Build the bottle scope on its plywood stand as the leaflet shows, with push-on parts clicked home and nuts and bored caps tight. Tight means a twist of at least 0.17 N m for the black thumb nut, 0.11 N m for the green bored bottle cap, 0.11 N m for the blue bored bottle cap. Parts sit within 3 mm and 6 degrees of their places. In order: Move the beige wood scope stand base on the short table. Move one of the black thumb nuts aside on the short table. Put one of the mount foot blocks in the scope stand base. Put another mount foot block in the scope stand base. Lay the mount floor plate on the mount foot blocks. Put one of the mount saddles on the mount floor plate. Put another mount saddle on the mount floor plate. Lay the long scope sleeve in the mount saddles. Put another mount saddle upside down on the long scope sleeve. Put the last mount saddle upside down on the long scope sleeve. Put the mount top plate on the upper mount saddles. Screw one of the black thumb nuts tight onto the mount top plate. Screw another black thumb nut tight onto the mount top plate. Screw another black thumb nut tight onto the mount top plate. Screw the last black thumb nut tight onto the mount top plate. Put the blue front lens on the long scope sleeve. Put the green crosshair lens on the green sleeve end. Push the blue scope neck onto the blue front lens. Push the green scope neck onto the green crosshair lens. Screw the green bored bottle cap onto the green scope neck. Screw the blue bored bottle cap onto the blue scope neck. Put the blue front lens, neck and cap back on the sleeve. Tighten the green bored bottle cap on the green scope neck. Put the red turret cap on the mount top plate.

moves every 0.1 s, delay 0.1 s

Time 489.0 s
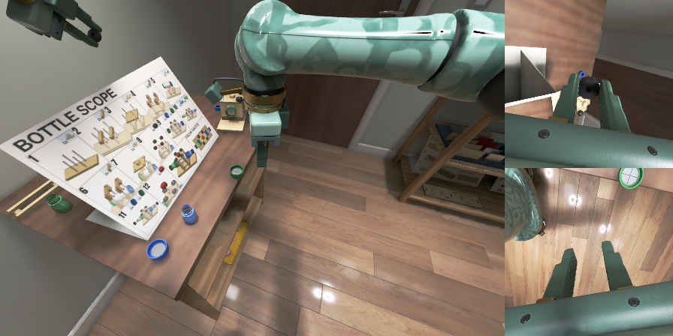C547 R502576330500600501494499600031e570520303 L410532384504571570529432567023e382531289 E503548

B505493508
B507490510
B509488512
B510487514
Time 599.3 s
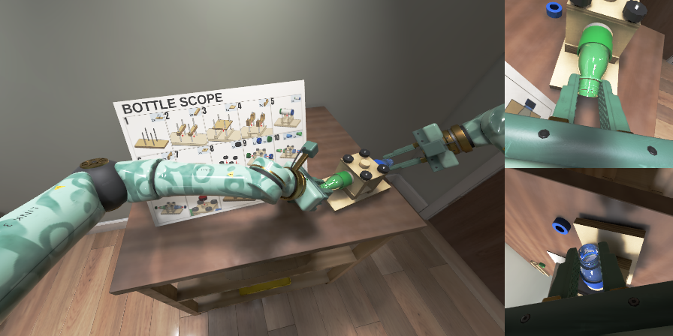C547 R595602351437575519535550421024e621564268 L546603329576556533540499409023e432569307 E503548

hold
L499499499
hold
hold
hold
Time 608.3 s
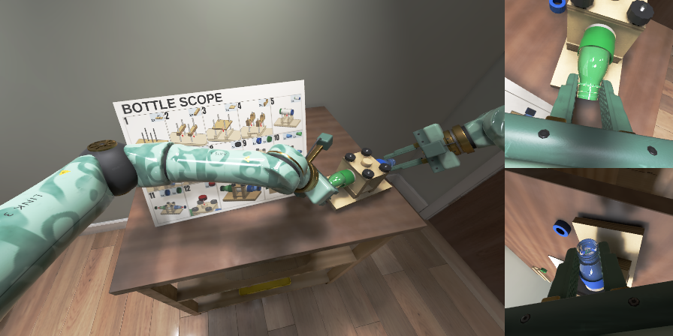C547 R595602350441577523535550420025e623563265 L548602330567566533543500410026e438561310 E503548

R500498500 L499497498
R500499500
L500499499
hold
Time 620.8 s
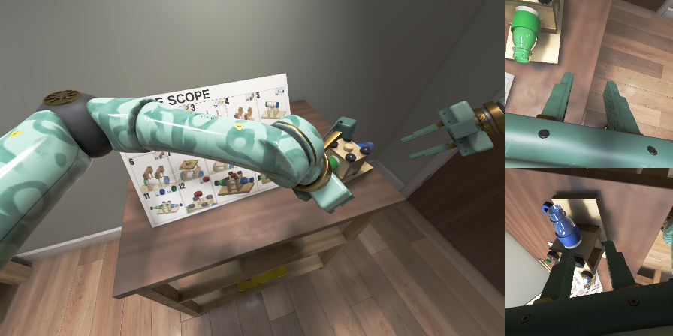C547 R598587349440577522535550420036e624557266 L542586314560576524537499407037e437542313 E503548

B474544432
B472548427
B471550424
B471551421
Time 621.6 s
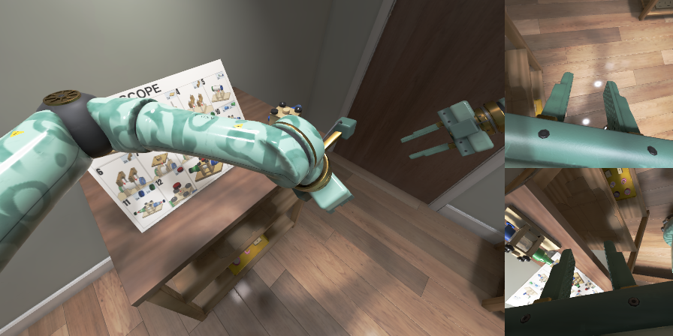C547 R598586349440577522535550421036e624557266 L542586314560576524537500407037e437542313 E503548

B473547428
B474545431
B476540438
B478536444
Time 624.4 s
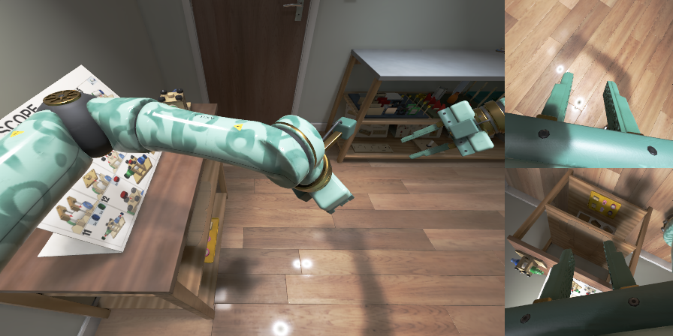C547 R598586349440577522535550421036e624557266 L542586314561576524537500407037e437542313 E503548

hold
hold
hold
L498491500
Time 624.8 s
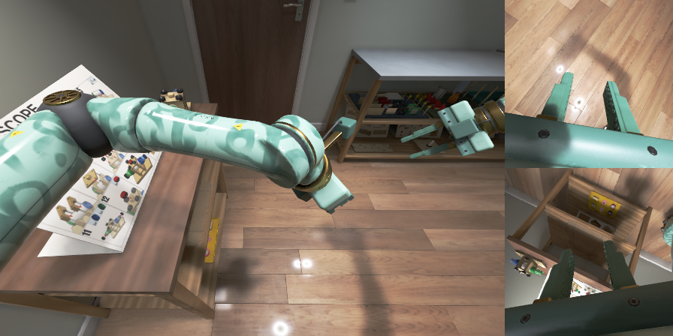C547 R598586349440577522535550421036e624557266 L542586314561576524537500407037e437542313 E503548

L497479499499499500500
L494463499498497500500
L492450500497496500500
L491442500496496500500
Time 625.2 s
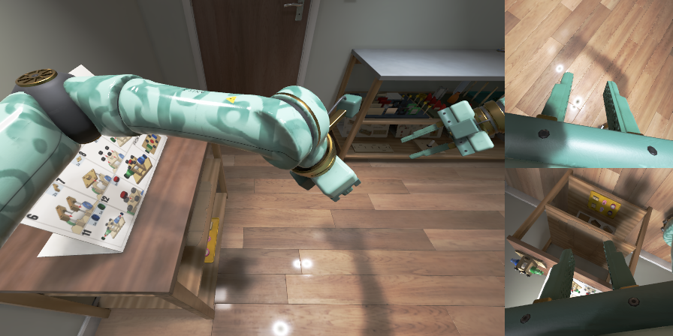C547 R598586349440577522535550421036e624557266 L540571314560576524541497409037e435531312 E503548

L489439501496496499500
L483439503496496499500
L476443505495494500506
L464457510491486499500
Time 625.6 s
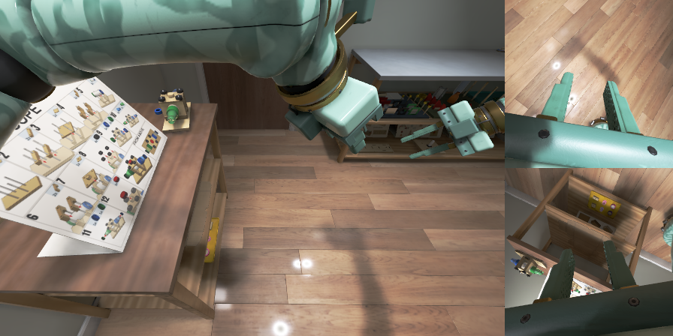C547 R598586349440577522535550421036e624557266 L534548315559577524546492412038e431518310 E503548

L453473515486478498500
L444487519484474498500
L439496521484473498500
L438501522484473498500e455499481
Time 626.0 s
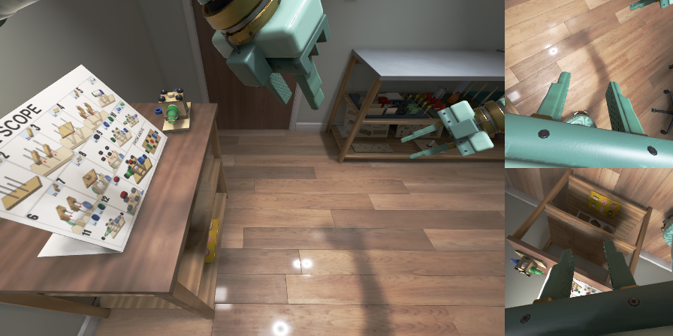C547 R598586349440577522535550421036e624557266 L509537324553581527574472439043e410510302 E503548

L437502522484474498505e457499478
L437501521484474498500
L438501520484474498500
L438502521484474498500
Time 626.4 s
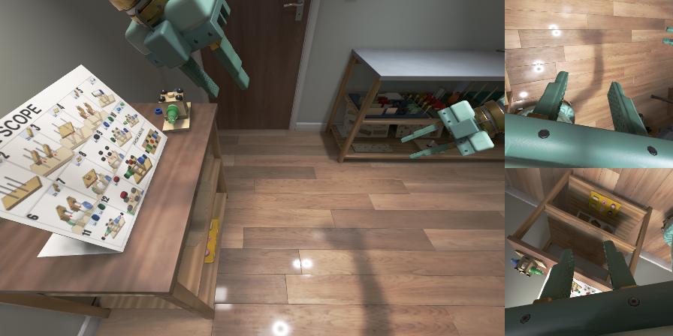C547 R598586349440577522535550421036e625557266 L486538332547584526588460474048e397510295 E503548

L437502522484473498500
L437501521484473499500e479500480
L437501519484474499504
L437501518484473498500
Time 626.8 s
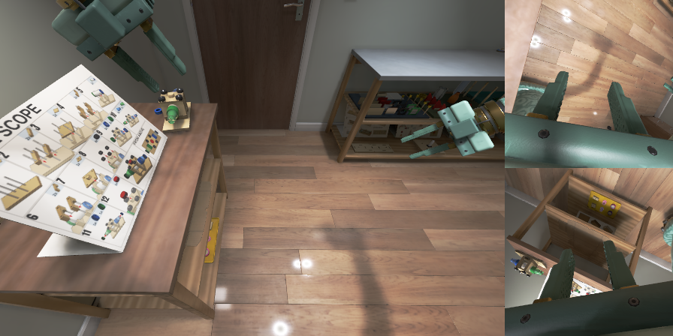C547 R598586349440577522535550421036e625557266 L456538342539589522586456525048e383512284 E503548

L436502515484472498500
L438502510486471499500
L441501505488470499500e488498483
L443501499490468500500
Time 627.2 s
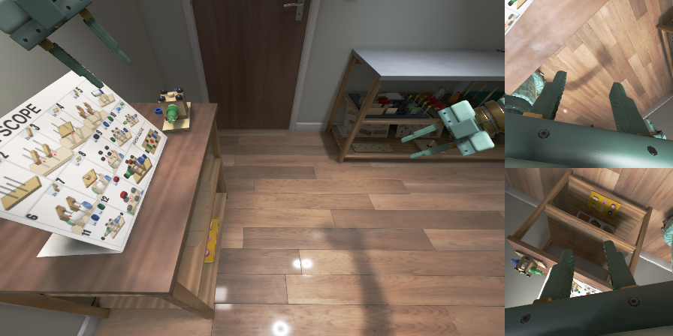C547 R598586349440577522535550421036e625557266 L429538346534592518564463567052e377513277 E503548

L443501495491466501500
L443502493490466501500
L443502492490466500500
L443501491491466500500
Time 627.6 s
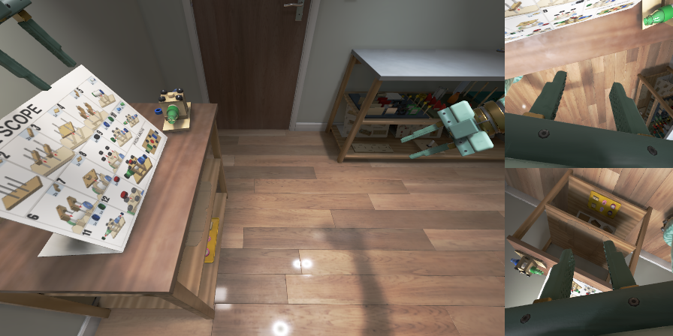C547 R598586349440577522535550421036e625557266 L408538344525595520528473592052e373514271 E503548

L443501491491467501500
L443501491490467501500
L443502491490466500500e497504496
L445504490491466500500
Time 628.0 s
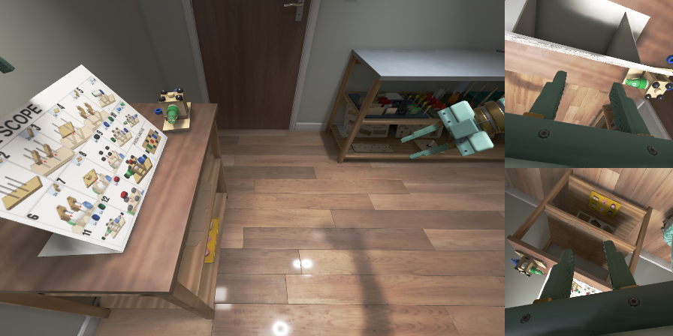C547 R598587349440577522535550421036e624557266 L380539340516597516473488596052e369516265 E503548

L448508490491467501500
L454516492491470501500
L460527494492474501500
L469543496495482501500
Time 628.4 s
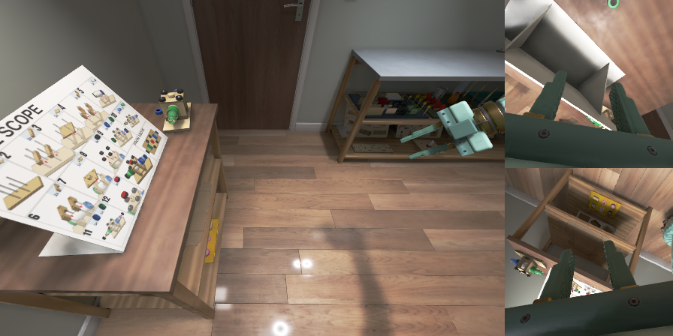C547 R598587349440577522535550421036e624557266 L360546337510599510434499575052e369517266 E503548

L479555498498491501500
L486561499499495501500
L490563500500496501500
L492563501500496501500
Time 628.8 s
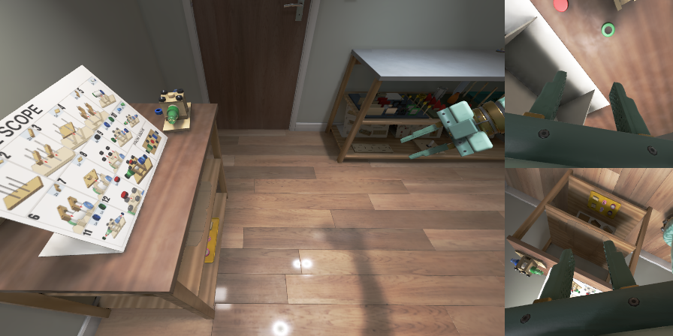C547 R598587349440577522535550420036e625557266 L354568337508599508427501568052e366526263 E503548

L492564500500496501500
L492561500500497501500
L493555500500497501500e500510504
L495542500
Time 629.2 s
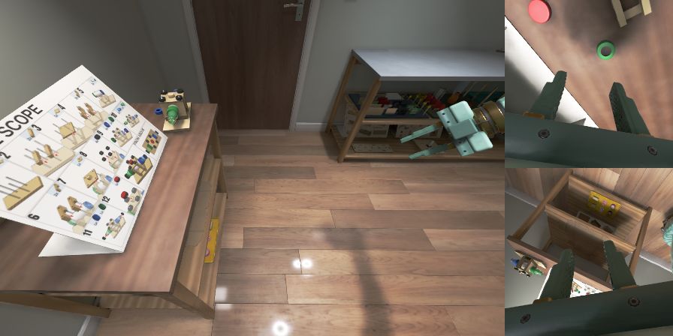C547 R598586349440577522535550420036e625557266 L351598337507599507423501564052e365535263 E503548

L497526500501498500500
L499512500
L499504499
hold
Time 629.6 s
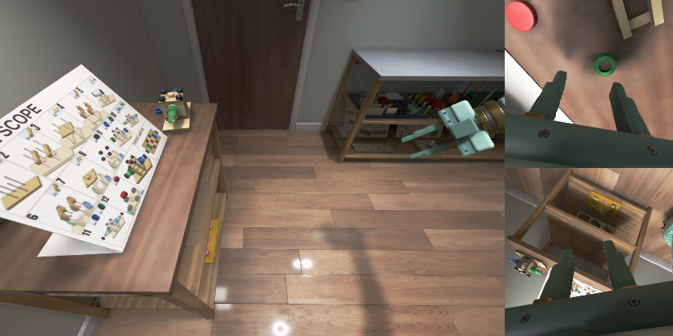C547 R598586349440577522535550421036e625557266 L350604337507599508422500563052e365536264 E503548

hold
L500499500
hold
L497499500
L492498500
L488498501
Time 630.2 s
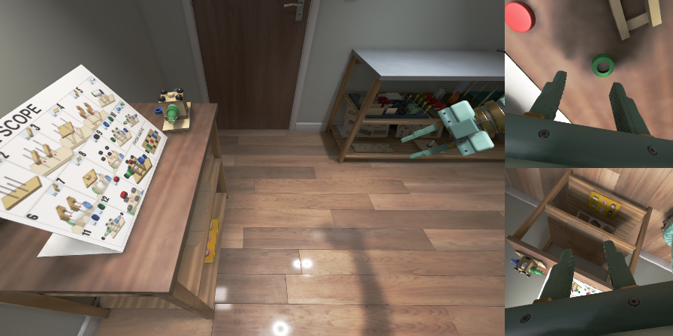C547 R598586349440577522535550421036e625557266 L348604337507599508422500563052e365536264 E503548

L486500501
L489501500
L495500500
hold
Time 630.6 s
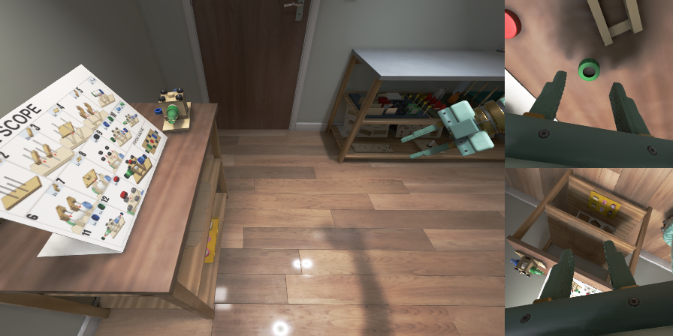C547 R598586349440577522535550421036e625557266 L344605338507599508422500563052e366536267 E503548

hold
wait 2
L500505500
L501512501
L501517502
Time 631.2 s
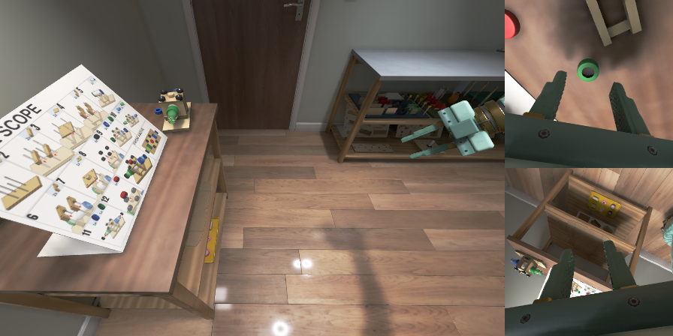C547 R598586349440577522535550421036e625557266 L343606338507599508422500562052e366537267 E503548

L501519501
L501517501
L501514501
L501511501
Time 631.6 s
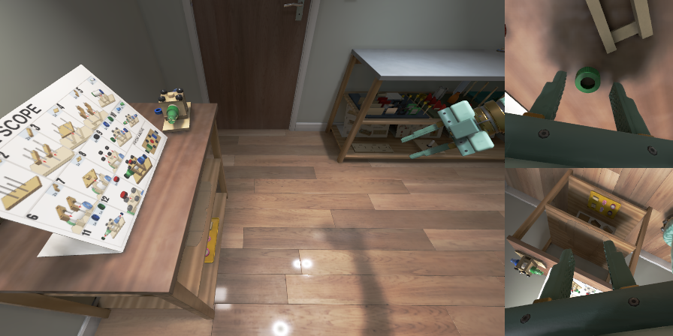C547 R598586349440577522535550421036e625557266 L344614339507599508422500563052e367540270 E503548

L500509500
L500505500
hold
hold
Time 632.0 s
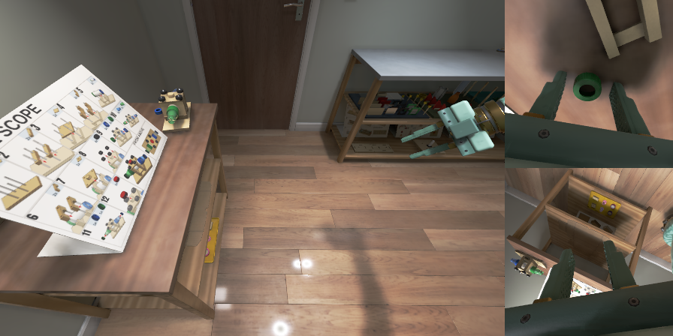C547 R598586349440577522535550421036e624557266 L344617339507599508422500562052e368541271 E503548

L500502500500500500497
hold
L499502500500500501497
hold
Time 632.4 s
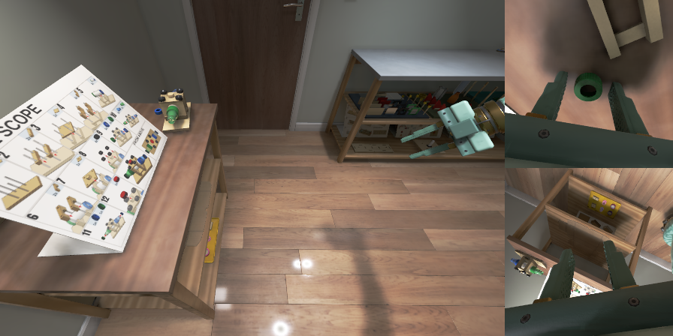C547 R598586349440577522535550421036e624557266 L344617339507599508422500562048e368541271 E503548

L499502500500500500497
hold
L499502500501500500497
hold
